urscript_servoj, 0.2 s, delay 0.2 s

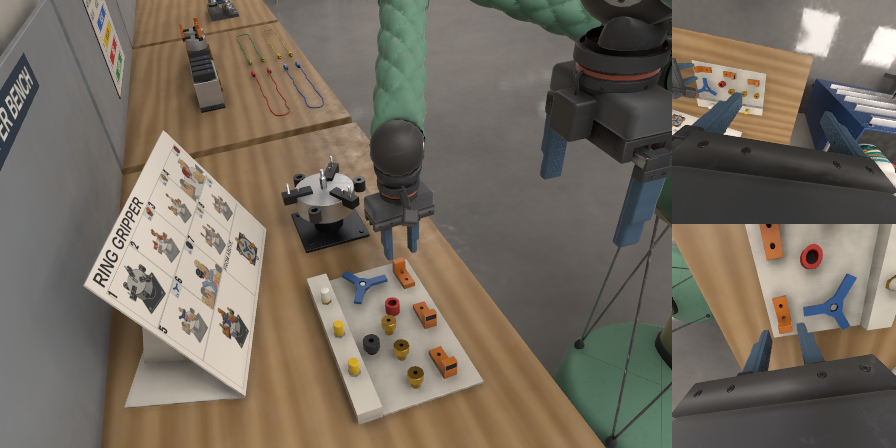R joints 118 25 -122 105 -69 66 -28, 740 -25 71, 0 0 -100, 99 11 0, 36. L joints 140 54 -114 109 121 -97 51, 655 302 376, 0 0 -100, 0 100 0, 110. Torso joints 552. Camera 964 657 686, -13 -78 -61, -97 24 -10
servoj([2.0675, 0.4353, -2.1357, 1.8272, -1.1977, 1.1571, -0.4915]) # right
rq_move(172) # right
servoj([2.4375, 0.9407, -1.9983, 1.8970, 2.1151, -1.7011, 0.8841]) # left
rq_move(0) # left
set_torso([0.552])

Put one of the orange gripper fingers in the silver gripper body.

servoj([2.0399, 0.4227, -2.1630, 1.8278, -1.2263, 1.1169, -0.4790]) # right
servoj([2.4367, 0.9410, -1.9988, 1.8978, 2.1144, -1.7001, 0.8842]) # left
